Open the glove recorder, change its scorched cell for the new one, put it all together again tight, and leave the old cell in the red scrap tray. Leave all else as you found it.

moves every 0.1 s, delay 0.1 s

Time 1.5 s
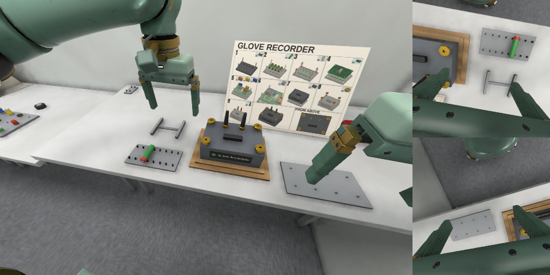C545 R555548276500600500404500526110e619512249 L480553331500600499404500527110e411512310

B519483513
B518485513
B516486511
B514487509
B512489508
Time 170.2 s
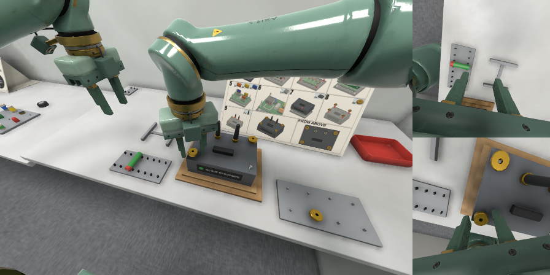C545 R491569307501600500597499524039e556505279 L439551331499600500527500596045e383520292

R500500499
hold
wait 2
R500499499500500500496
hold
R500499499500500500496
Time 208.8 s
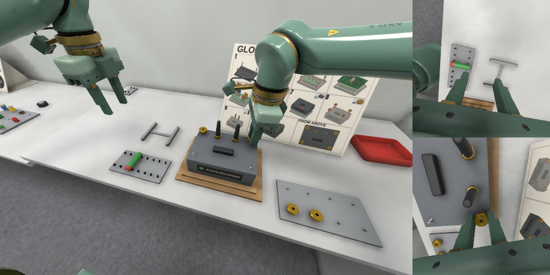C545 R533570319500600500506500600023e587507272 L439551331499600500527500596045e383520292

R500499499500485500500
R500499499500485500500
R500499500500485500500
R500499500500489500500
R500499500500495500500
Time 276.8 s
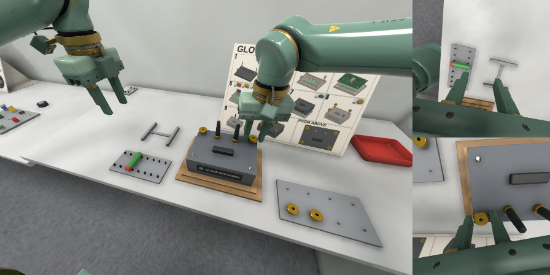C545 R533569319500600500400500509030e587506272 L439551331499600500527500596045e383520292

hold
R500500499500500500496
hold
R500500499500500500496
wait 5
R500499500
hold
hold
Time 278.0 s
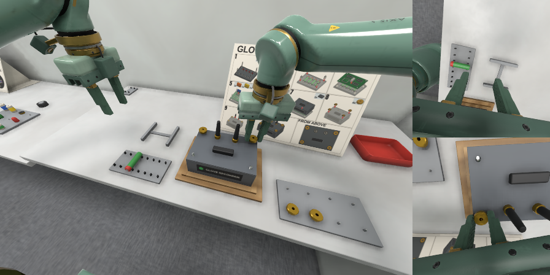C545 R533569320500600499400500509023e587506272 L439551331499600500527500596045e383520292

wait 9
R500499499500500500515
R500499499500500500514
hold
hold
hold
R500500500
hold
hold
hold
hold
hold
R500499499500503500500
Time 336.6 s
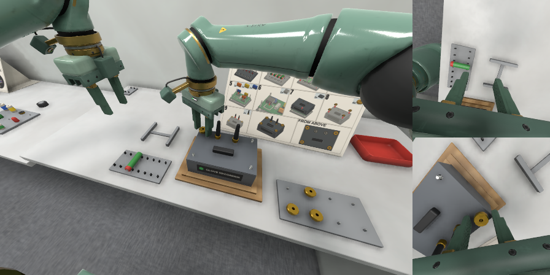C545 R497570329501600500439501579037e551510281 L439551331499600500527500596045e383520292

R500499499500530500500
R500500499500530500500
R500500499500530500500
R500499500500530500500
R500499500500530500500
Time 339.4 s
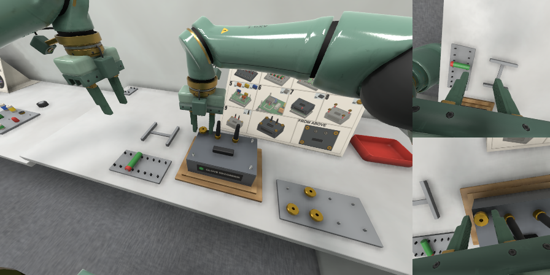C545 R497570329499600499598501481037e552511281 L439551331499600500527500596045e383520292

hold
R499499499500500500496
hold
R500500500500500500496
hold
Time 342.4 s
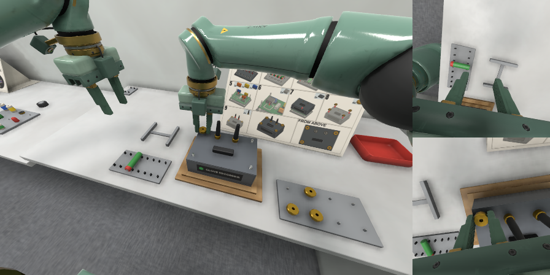C545 R497570329499600499599501486023e551511281 L439551331499600500527500596045e383520292

R500499499501464500500
R500499499500461500500
R500499499500461500500
R500499499500462500500
R500499499500462500500
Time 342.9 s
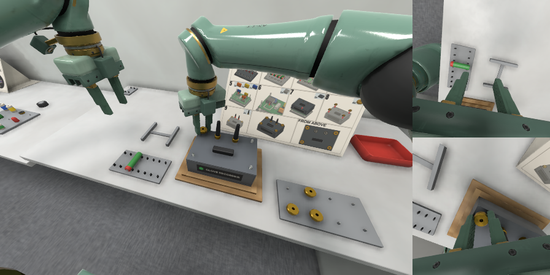C545 R497570329500600499587500549023e551511281 L439551331499600500527500596045e383520292

R500499499500461500500
R500499499500461500500
R500499499500461500500
R500499499500461500500
R500499499500461500500
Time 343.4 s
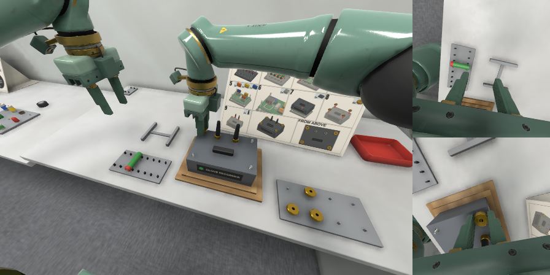C545 R497570329501600499523500597023e551511281 L439551331499600500527500596045e383520292

R500499499500462500500
R500499499500462500500
R500499499500461500500
R500499499500461500500
R500499499500461500500
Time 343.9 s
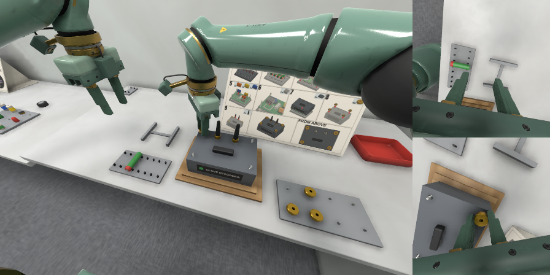C545 R497570329501600500451500587023e551510281 L439551331499600500527500596045e383520292

R500499499500461500500
R500499499500461500500
R500499499500461500500
R500499499500462500500
R500499499500471500500
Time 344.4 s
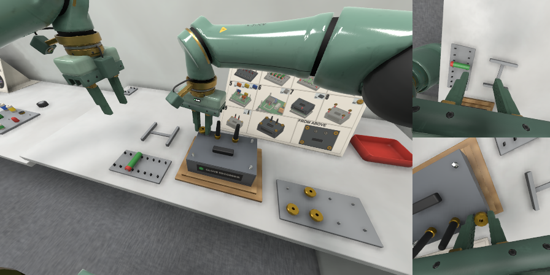C545 R497570329501600500407500538023e551510281 L439551331499600500527500596045e383520292

R500499499500486500500
hold
hold
hold
hold
R500498499
hold
hold
R500499499
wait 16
R500499499500500500514
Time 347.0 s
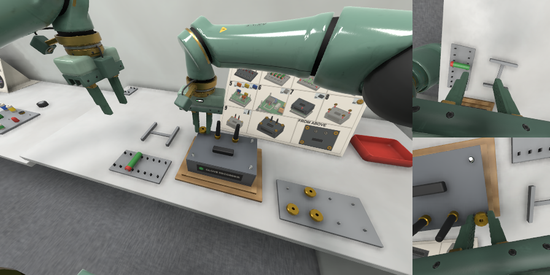C545 R497570329501600501402500519023e551510281 L439551331499600500527500596045e383520292

hold
hold
hold
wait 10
R500500500500507500500
R500500500500519500500
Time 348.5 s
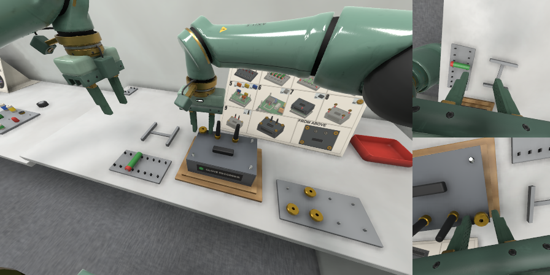C545 R497570329501600500402500521037e551510281 L439551331499600500527500596045e383520292

R500499499500527500500
R500499499500530500500
R500499500500531500500
R500499500500530500500
R501499499501530500500
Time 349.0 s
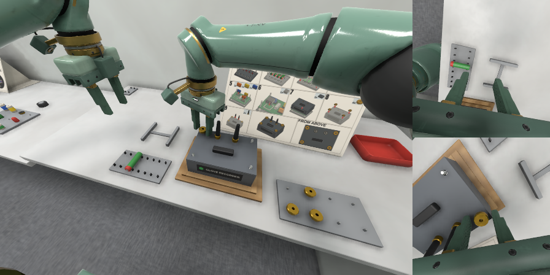C545 R497570329501600500426501567037e551510281 L439551331499600500527500596045e383520292

R501499499501530500500
R500499499500530500500
R499500499500530500500
R500500500500530500500
R500499500500530500500
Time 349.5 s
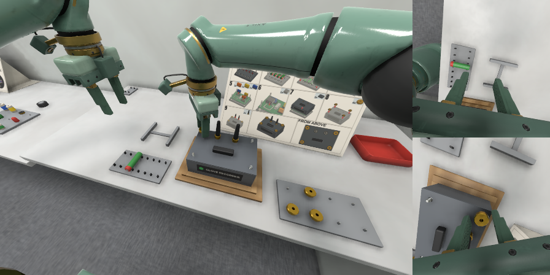C545 R497570329501600500475500597037e551510281 L439551331499600500527500596045e383520292

R500499499500530500500
R500500499500530500500
R501500499500530500500
R500499500501530500500
R500499500501529500500
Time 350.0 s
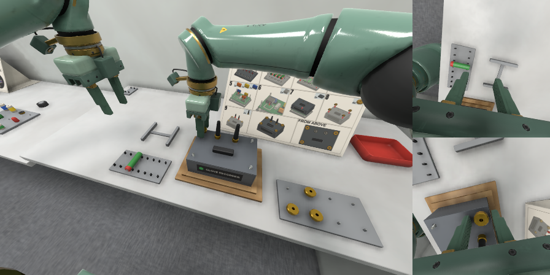C545 R497570329501600499538500592037e551510281 L439551331499600500527500596045e383520292

R500499499500529500500
R500499499500530500500
R499499499500530500500
R499499499500530500500
R500500499500530500500
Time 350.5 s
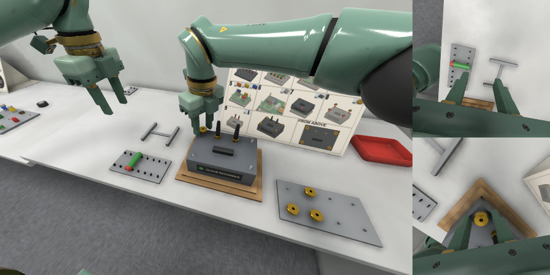C545 R497570329500600499579500561037e551510281 L439551331499600500527500596045e383520292

R500500500500530500500
R500499500500530500500
R500499499501530500500
R500499499501530500500
R500499499500530500500
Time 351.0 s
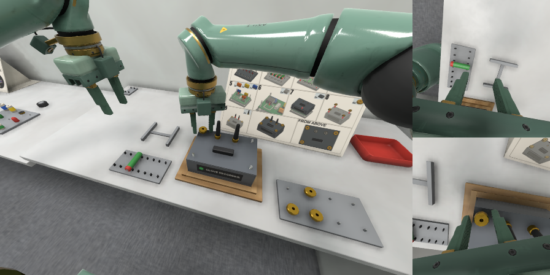C545 R497570329500600500600500508037e551511281 L439551331499600500527500596045e383520292

R500500499500523500500
R500500499500511500500
hold
hold
hold
hold
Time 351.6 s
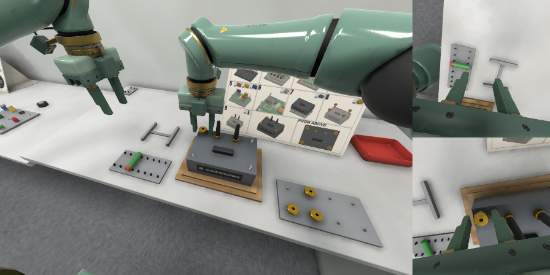C545 R497570329500600500598500481037e551511281 L439551331499600500527500596045e383520292

R501499500
hold
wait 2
R500500499500500500496
hold
R500499499500500500496
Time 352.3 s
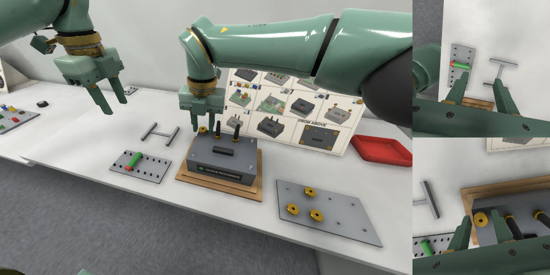C545 R497570329500600500598500481033e551511281 L439551331499600500527500596045e383520292

hold
R500499499500500500496
hold
R500500500500500500496
hold
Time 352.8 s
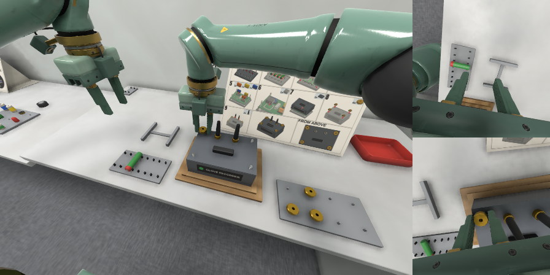C545 R497570329500600499598500481025e551511281 L439551331499600500527500596045e383520292

R500500500500500500496
hold
hold
hold
R500499499
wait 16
R500499499500491500500
R500499499500475500500
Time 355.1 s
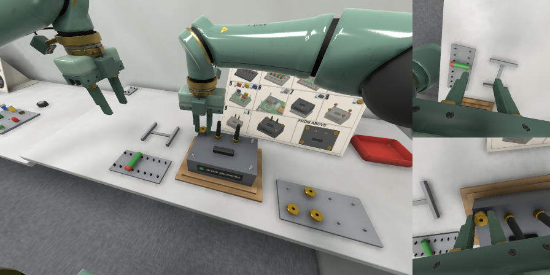C545 R497570329500600499598500481023e551511281 L439551331499600500527500596045e383520292

R500499500500464500500
R500499500500461500500
R500499500500462500500
R500499500500462500500
R500499499500461500500
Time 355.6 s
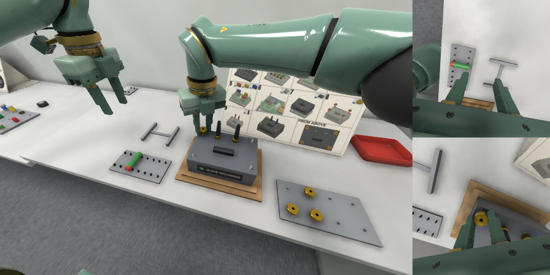C545 R497570329500600499591500542023e551510281 L439551331499600500527500596045e383520292

R500499499500461500500
R500499499500461500500
R500499499500461500500
R500499499500461500500
R500499499500462500500
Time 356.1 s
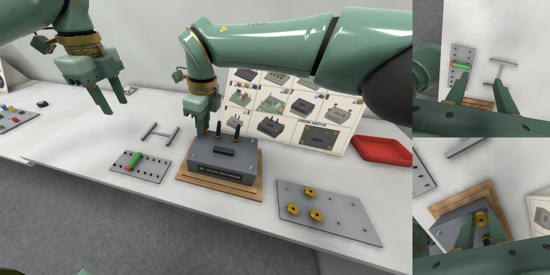C545 R497570329501600499538500593023e551510281 L439551331499600500527500596045e383520292

R500499499500462500500
R500499499500461500500
R500499499500461500500
R500499499500461500500
R500499499500461500500
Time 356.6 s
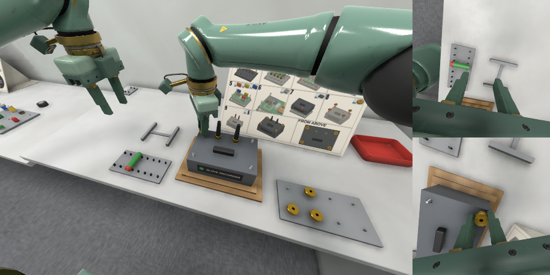C545 R497570329501600500465500594023e551510281 L439551331499600500527500596045e383520292

R500499499500461500500
R500499499500462500500
R500499499500462500500
R500499499500461500500
R500499499500470500500
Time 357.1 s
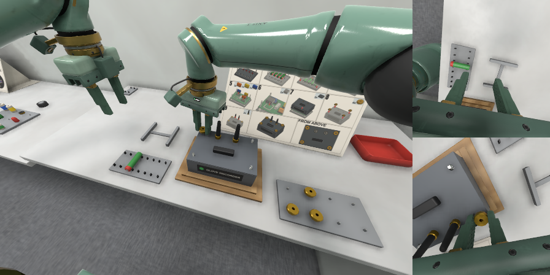C545 R497570329501600501408500538023e551510281 L439551331499600500527500596045e383520292

R500499499500486500500
hold
hold
R500499499500500500500
hold
hold
R500498499
hold
R500497499
R500499499
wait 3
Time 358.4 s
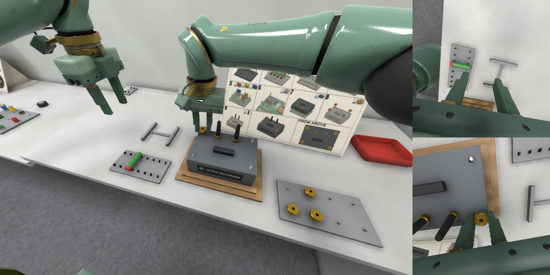C545 R497570329501600501402500519023e551510281 L439551331499600500527500596045e383520292

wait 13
R500499499500500500514
hold
hold
hold
hold
hold
hold
hold
hold
hold
hold
R500500500500507500500
R500500500500519500500
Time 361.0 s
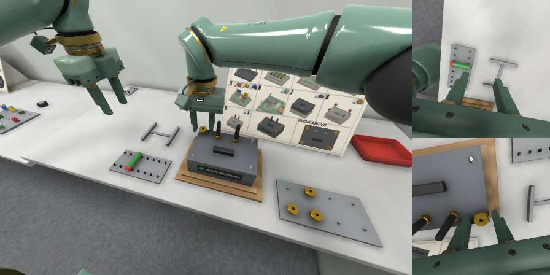C545 R497569329501600501402500520037e551510281 L439551331499600500527500596045e383520292

R500499499500527500500
R500499499500530500500
R500499499500531500500
R500500500500530500500
R501499500501530500500
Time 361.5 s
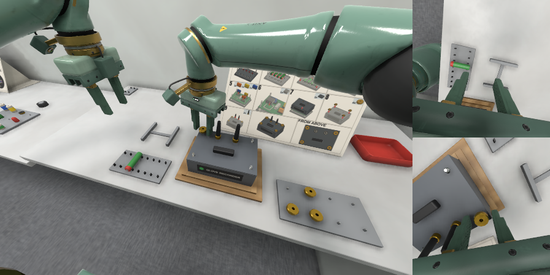C545 R497570329501600500422501563037e551510281 L439551331499600500527500596045e383520292

R501499499501530500500
R500499499500530500500
R500500499500530500500
R500500499500530500500
R500499499500530500500
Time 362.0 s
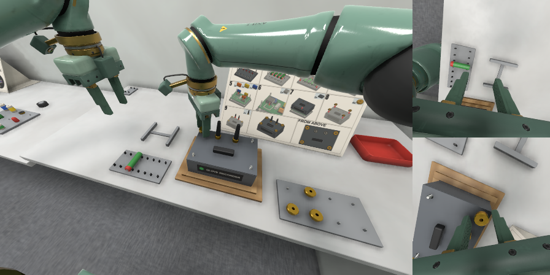C545 R497570329501600500470500595037e551510281 L439551331499600500527500596045e383520292

R500499499500530500500
R500499500500530500500
R500499500500530500500
R500500500500529500500
R500500499501529500500
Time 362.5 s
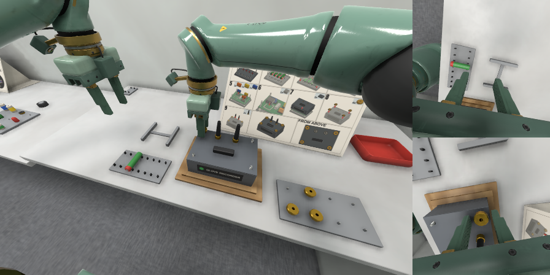C545 R498569329501600499527501596037e551510281 L439551331499600500527500596045e383520292

R500499499501530500500
R500499500500530500500
R500499500500530500500
R500499499500530500500
R500499499500530500500
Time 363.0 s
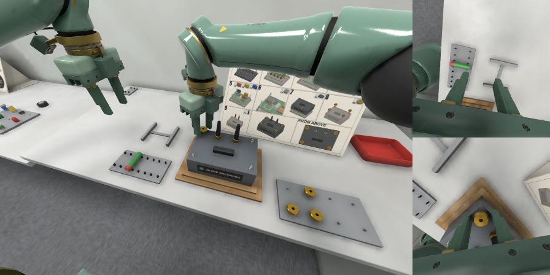C545 R497570329500600499579500561037e551510281 L439551331499600500527500596045e383520292

R500500499500530500500
R500500500500530500500
R500499500500530500500
R500499499500530500500
R500499499501530500500
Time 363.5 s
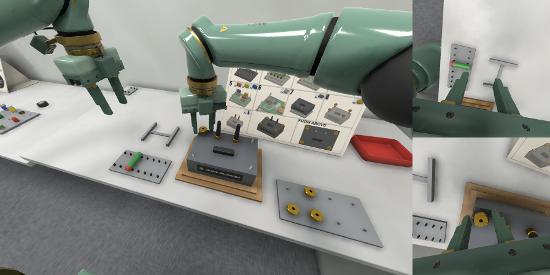C545 R497570329500600499599500514037e551510281 L439551331499600500527500596045e383520292

R500499499501523500500
R499499499500510500500
hold
R500500499500500500500
hold
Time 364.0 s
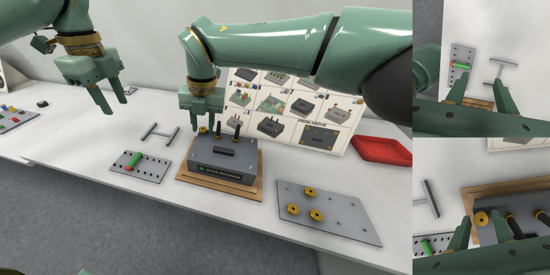C545 R497569329499600499598500481037e551510281 L439551331499600500527500596045e383520292

hold
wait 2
R500499499500500500496
hold
R500499499500500500496
hold
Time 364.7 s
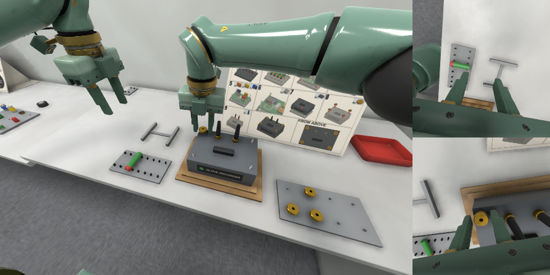C545 R497569329499600499598501481033e551510281 L439551331499600500527500596045e383520292

R500500499500500500496
hold
R500499499500500500496
R500499500
R500499500500500500496
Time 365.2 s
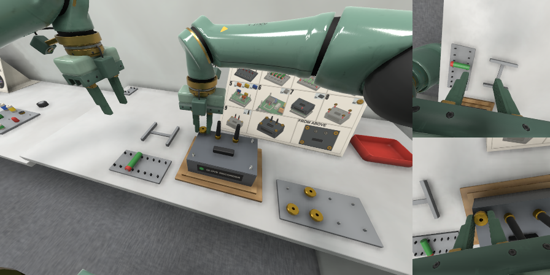C545 R497570329499600499598500481023e551510281 L439551331499600500527500596045e383520292

hold
hold
hold
R500499499
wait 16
R500499499500491500500
R500499499500475500500
R500499499500464500500
R500499499500462500500
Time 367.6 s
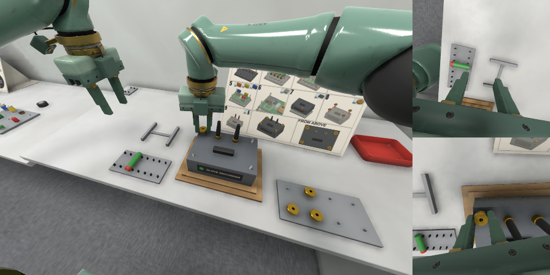C545 R497570329500600499600500499023e551510281 L439551331499600500527500596045e383520292

R500499499500462500500
R500499499500461500500
R500499499500461500500
R500499499500461500500
R500499499500461500500
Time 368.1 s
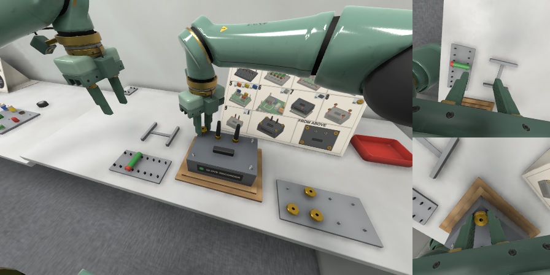C545 R497570329500600499569500572023e551510281 L439551331499600500527500596045e383520292

R500499499500461500500
R500499499500461500500
R500499499500462500500
R500499499500462500500
R500499499500461500500
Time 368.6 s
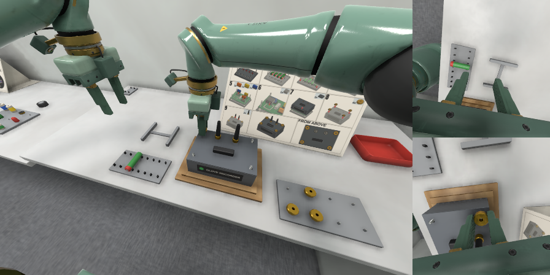C545 R498569329501600500502500600023e551510281 L439551331499600500527500596045e383520292

R500499499500461500500
R500499499500461500500
R500499499500461500500
R500499499500461500500
R500499499500462500500
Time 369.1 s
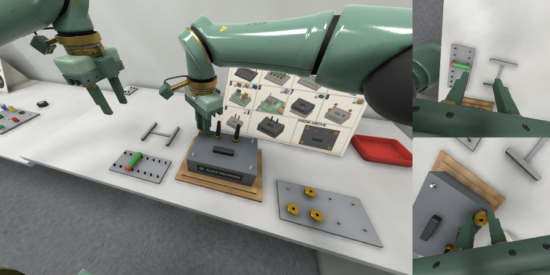C545 R497569329501600500439500579023e551510281 L439551331499600500527500596045e383520292

R500499499500462500500
R500499499500461500500
R500499499500470500500
R500499499500486500500
hold
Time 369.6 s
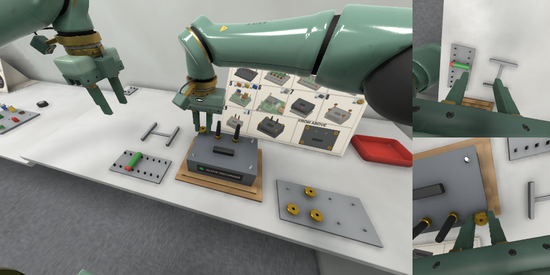C545 R497569330501600501402500520023e551510281 L439551331499600500527500596045e383520292

hold
hold
hold
R500498499
hold
hold
R500499499
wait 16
R500499499500500500514
hold
hold
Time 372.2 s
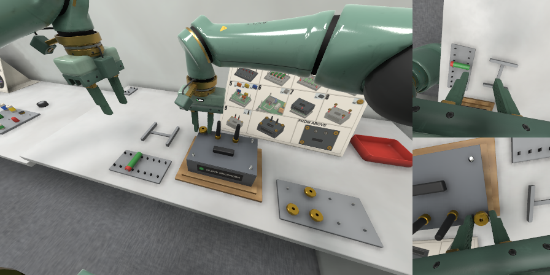C545 R497569329501600501402500519037e551510281 L439551331499600500527500596045e383520292

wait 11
R500499499500500500496
hold
R500500500500500500496
hold
R500499499500500500496
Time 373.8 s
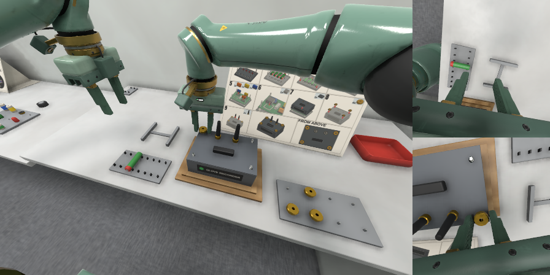C545 R497569330501600501402500519029e551510281 L439551331499600500527500596045e383520292

R500499499
R500499499500500500496
hold
R500500499500500500496
hold
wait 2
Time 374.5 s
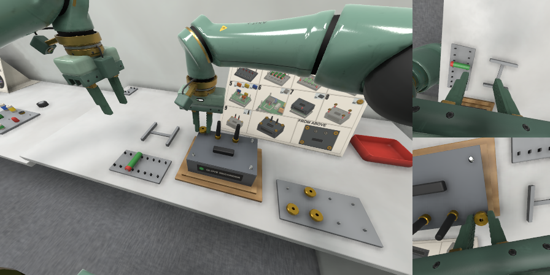C545 R497569330501600500402501519023e551510281 L439551331499600500527500596045e383520292

hold
hold
R500499500
hold
hold
hold
hold
hold
hold
hold
hold
hold
hold
hold
R500499499500500500515
R500499499500500500514
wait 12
R500500500500507500500
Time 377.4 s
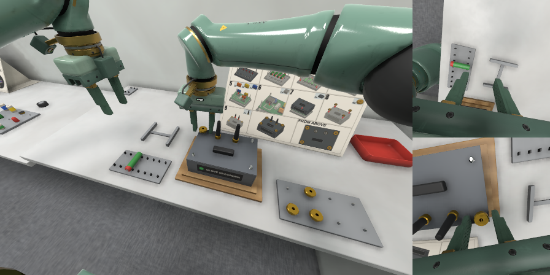C545 R497569329501600500402500519037e551510281 L439551331499600500527500596045e383520292

R500500500500519500500
R500499499500528500500
R500499499500530500500
R500499500501530500500
R500500500501530500500
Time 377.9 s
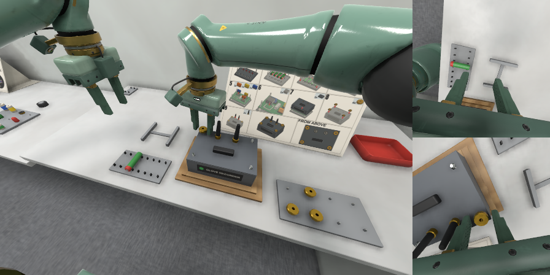C545 R497569330501600500419501558037e550510281 L439551331499600500527500596045e383520292

R500499499500530500500
R500499499500530501500
R500499499500530501500
R500500499500530500500
R500500499500530500500
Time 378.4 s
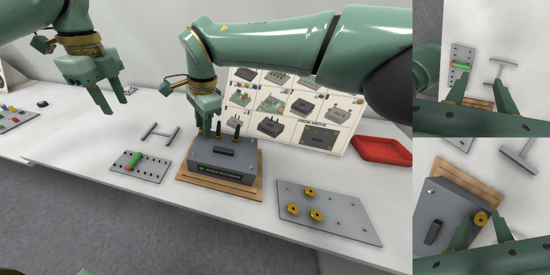C545 R497569329500600500464500593037e551510281 L439551331499600500527500596045e383520292

R500499499500530500500
R500499499500530500500
R500499499500530500500
R500500500500530500500
R500500500501530500500
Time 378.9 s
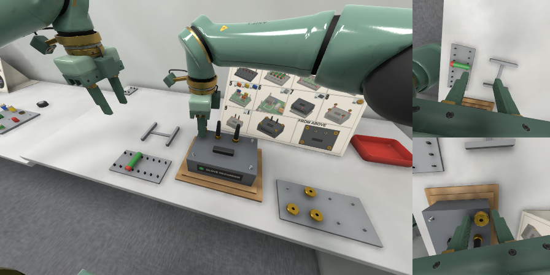C545 R497569329500600500516500599037e551510281 L439551331499600500527500596045e383520292

R500499499501529500500
R500499499500529500500
R500499499500530500500
R500500499500530500500
R500499499500530500500
